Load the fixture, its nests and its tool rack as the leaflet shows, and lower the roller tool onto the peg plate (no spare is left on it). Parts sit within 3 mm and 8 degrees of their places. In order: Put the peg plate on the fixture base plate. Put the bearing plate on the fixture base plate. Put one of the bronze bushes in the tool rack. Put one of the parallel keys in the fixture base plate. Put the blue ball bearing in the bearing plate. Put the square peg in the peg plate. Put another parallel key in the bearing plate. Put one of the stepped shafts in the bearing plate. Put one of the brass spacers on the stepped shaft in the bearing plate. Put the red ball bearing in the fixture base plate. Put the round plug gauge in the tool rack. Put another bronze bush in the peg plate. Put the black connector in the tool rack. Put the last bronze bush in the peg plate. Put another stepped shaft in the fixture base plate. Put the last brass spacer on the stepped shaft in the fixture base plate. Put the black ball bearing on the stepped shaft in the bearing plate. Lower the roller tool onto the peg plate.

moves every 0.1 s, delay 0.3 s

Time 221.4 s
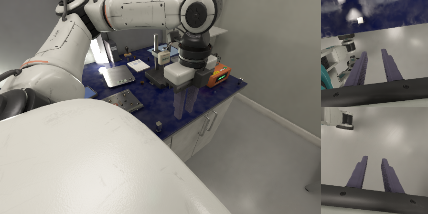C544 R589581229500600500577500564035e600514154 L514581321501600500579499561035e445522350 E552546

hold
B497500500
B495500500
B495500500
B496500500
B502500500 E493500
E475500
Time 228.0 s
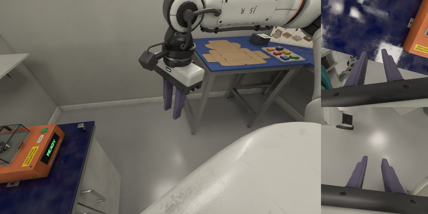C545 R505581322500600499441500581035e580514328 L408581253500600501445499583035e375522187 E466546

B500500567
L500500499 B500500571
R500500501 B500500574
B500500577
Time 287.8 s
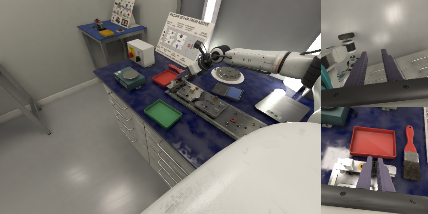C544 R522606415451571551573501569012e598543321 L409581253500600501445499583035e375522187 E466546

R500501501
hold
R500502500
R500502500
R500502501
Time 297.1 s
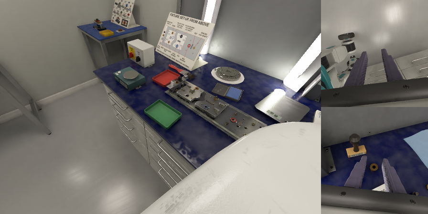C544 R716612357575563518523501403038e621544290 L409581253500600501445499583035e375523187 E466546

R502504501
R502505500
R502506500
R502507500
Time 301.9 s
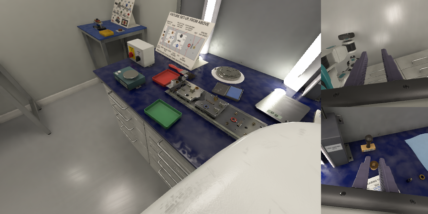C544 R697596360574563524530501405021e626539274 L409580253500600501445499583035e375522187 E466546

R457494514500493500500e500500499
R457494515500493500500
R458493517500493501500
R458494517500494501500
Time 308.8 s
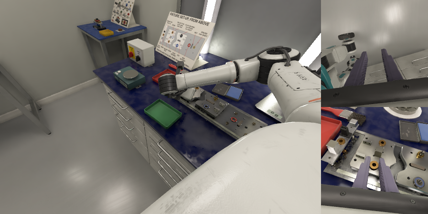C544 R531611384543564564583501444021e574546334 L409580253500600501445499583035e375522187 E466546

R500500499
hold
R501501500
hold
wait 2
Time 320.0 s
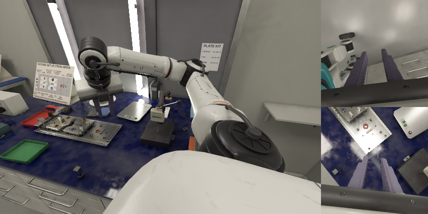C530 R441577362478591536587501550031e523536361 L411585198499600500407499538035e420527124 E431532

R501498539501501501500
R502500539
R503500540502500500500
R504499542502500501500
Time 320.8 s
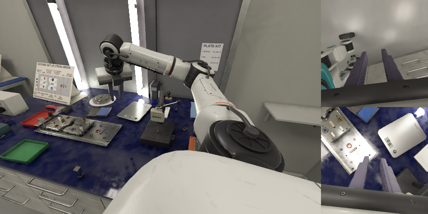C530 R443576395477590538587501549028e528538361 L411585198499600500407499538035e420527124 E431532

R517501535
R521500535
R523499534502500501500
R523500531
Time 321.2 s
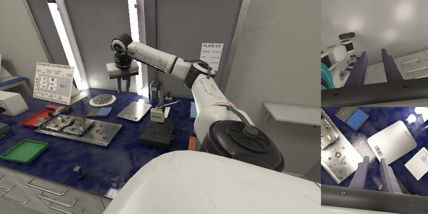C530 R448576411478590538587501549028e529539361 L411585198499600500407499538035e420527124 E431532

R525501528
R527502527
R528502527
R529502526
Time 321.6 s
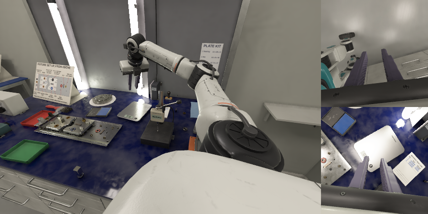C530 R458576426477589539587501549028e532539360 L411585198499600500407499538035e420527124 E431532

R530503524500500500500
R532506521499501499500
R535508519
R536508517
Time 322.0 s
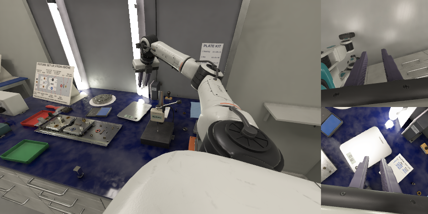C530 R470577438477589539587501549028e535540360 L411585198499600500407499538035e420527124 E431532

R537509514500501500500
R538510510499501499500
R538510506
R538511502498501499500
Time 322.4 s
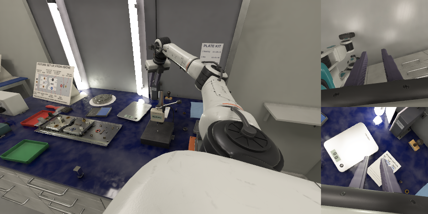C530 R486580446478590538588501548028e539540359 L411585198499600500407499538035e420527124 E431532

R539511500
R538510499498501499500
R536514499
R533520499498501499500e515505494
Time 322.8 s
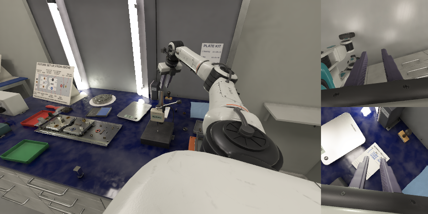C530 R503585448479591536588501547028e546541357 L411585198499600500407499538035e420527124 E431532

R527526499498501499500e512506495 Le499502500
R521532498
R514535498499500499500
R511536498498500498500
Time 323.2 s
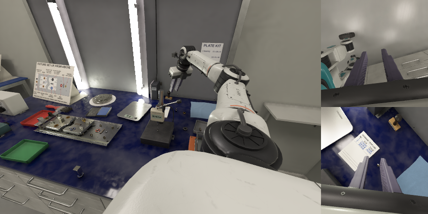C530 R518592448481592534589501546028e554541355 L411584198499600500407499538035e420527124 E431532

R506531499
R503527499499500500500
R502521498
R501515498
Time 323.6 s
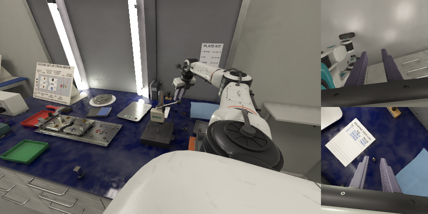C530 R524608447483593532589501546028e557543353 L411585198499600500407499538035e420528124 E431532

R501508499
hold
hold
hold
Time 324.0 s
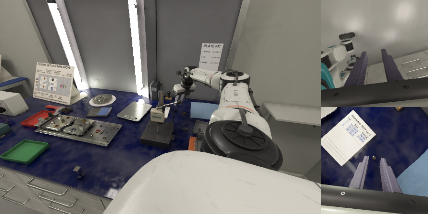C530 R525617447483593532589501545028e556544353 L411585198499600500407499538035e420528124 E431532

R499502500
R499505501
R498509503
R497512504
R496516505
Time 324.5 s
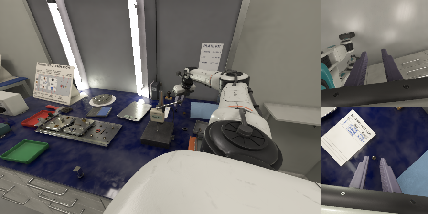C530 R525617447483593532589501545028e556544353 L411585198499600500407499538035e420528124 E431532

R496517506
R496516505
R498513503
R499509502
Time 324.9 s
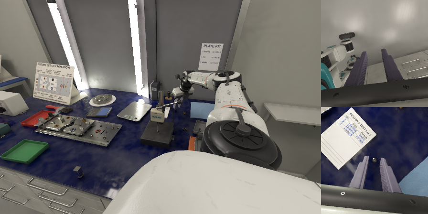C530 R524622448483593532589501545028e552544355 L411585198499600500407499538035e420528124 E431532

R499507502
hold
R500501500
hold
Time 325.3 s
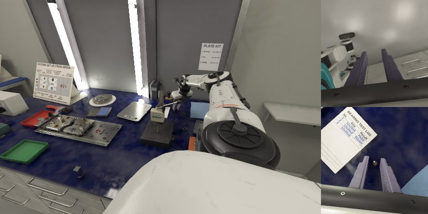C530 R522629450483593532589501545028e547545357 L411585198499600500407499538035e420528124 E431532

hold
hold
hold
hold
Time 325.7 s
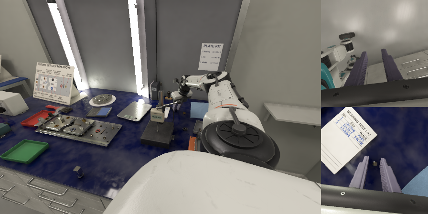C530 R522629450483593532589501545028e546545357 L411585198499600500407499538035e420528124 E431532

R500500500500500500495
R500501500
hold
R500501501500500500496
R501501501
hold
R501501500
R501501501
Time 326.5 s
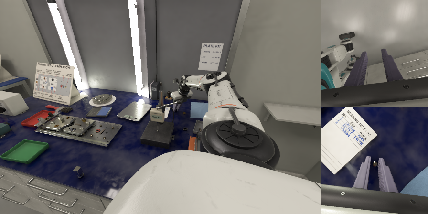C530 R522629450483593532589501545019e545545358 L411585198499600500407499538035e420528124 E431532

hold
hold
hold
hold
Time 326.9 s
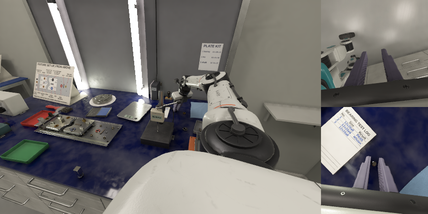C530 R523630451483593532589501545019e545545358 L411585198499600500407499538035e420528124 E431532

R500500500500500500495
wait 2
R500500500500500500495
hold
R500500500500500500497
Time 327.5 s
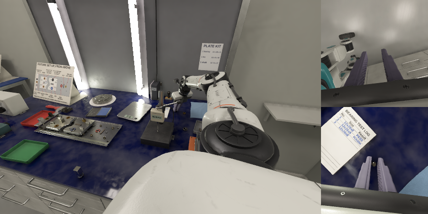C530 R523630451483593532589501546014e545546358 L411585198499600500407499538035e420528124 E431532

hold
R500500500500500500497
hold
hold
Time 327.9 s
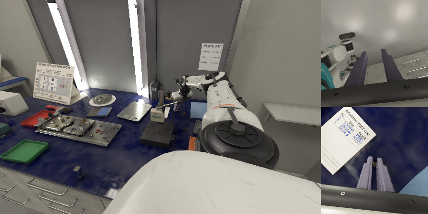C530 R523630451483593532589501546010e545546358 L411585198499600500407499538035e420528124 E431532

R499494500
R499487500
R500481500
R500476500
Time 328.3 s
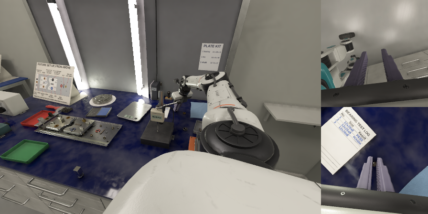C530 R523630451483593532589501546011e545545358 L411585198499600500407499538035e420528124 E431532

R499469498
R499463497
R499460497
R498460497
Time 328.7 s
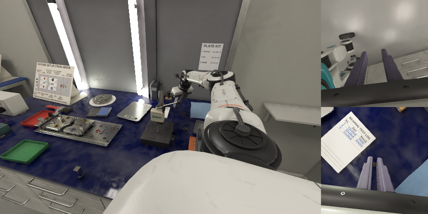C530 R522620450483593532589501546011e548544357 L411585198499600500407499538035e420528124 E431532

R495461497
R490463497
R479471496
R469479496
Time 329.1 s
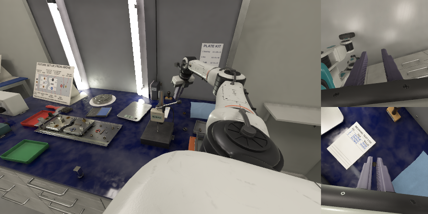C530 R522605449483593532589501546011e553543355 L411585198499600500407499538035e420528124 E431532

R462486497500499500500
R459491497
R460493496500499500500
R461494495500498500500
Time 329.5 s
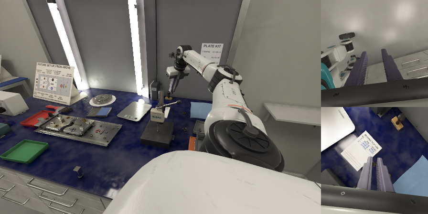C530 R512590447483593532589501546011e549542356 L411585198499600500407499538035e420528124 E431532

R460494495
R460494494e478493503
R461496491e484493502
R463498487500499501500
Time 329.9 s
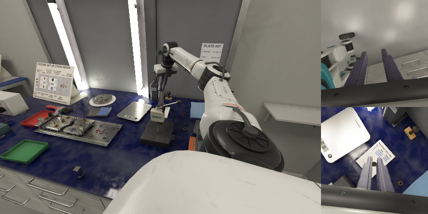C530 R494587445482593531588501548011e541540359 L411585198499600500407499538035e420528124 E431532

R465503483
R466505480
R468505477
R470506475
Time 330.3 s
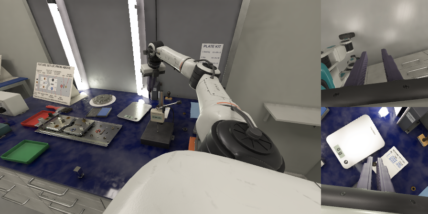C530 R477586441482593531588501548011e533539360 L411585198499600500407499538035e420528124 E431532

R471507475
R470509475
R471510474
R472510472
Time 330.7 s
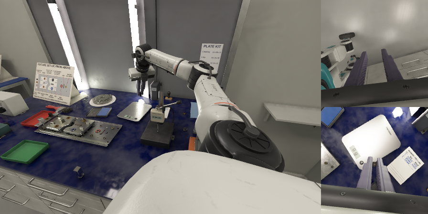C530 R463589430481593531588501548011e531539360 L411585198499600500407499538035e420528124 E431532

R472509473
R471509475e486497500
R469509475
R469509475
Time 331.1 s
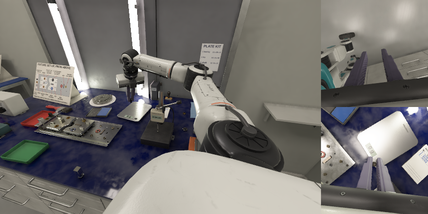C530 R450593418481593531588501548011e528540361 L411585198499600500407499538035e420528124 E431532

R472511473
R473512473
R476516473
R479520474
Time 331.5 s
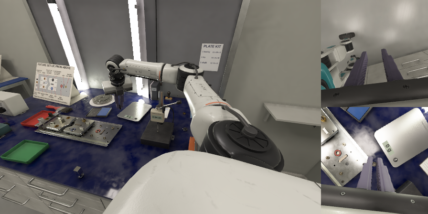C530 R437598407481593531588501548011e521539361 L411585198499600500407499538035e420528124 E431532

R482525476
R484528479
R488526483e488503498
R492521487e492502499
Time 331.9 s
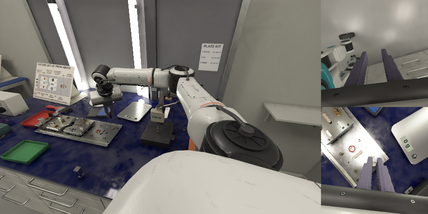C530 R427605395481593531588501548011e514541360 L411585198499600500407499538035e420528124 E431532

R494515490
R496512493
R498506496
hold
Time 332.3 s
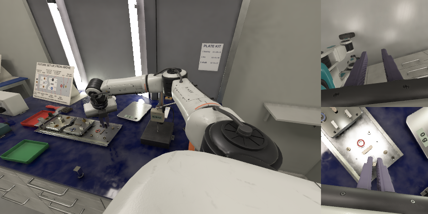C530 R422615388481593531588501548011e509543359 L411585198499600500407499538035e420528124 E431532

hold
R500500500
hold
hold
R499501501
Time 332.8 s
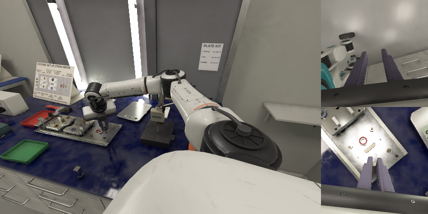C530 R421618387481593531587502548011e508544359 L411585198499600500407499538035e420528124 E431532

R499503502
R498505504
R498506505
R497507506501500499500
R497507507
R496507507
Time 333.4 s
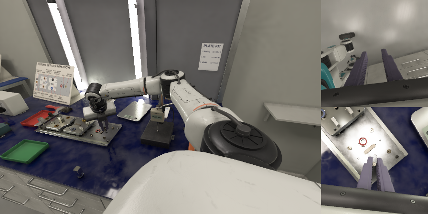C530 R421619387481593531587502548011e507544359 L411585198499600500407499538035e420528124 E431532

R497507507
R498507505
R499507502
R499506501
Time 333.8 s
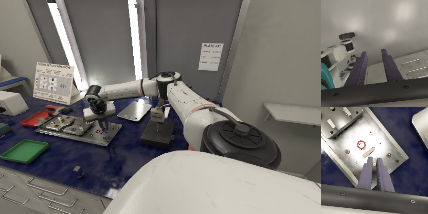C530 R419622390482593532587500548011e504545358 L411585198499600500407499538035e420528124 E431532

R500504500
R500502500
hold
hold
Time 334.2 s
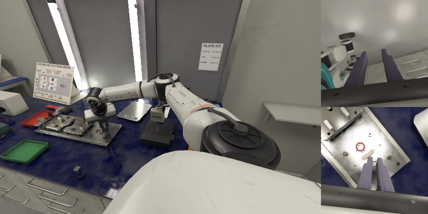C530 R419625392482593532588500548011e503547358 L411585198499600500407499538035e420528124 E431532

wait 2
R500501499
R500502499
R499502500
hold
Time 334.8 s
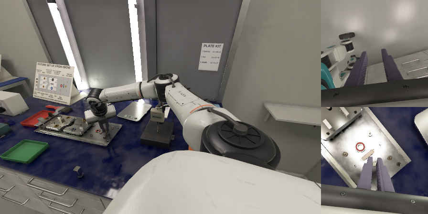C530 R419626392482593532587500548011e503547358 L411585198499600500407499538035e420528124 E431532

hold
hold
hold
R501500501
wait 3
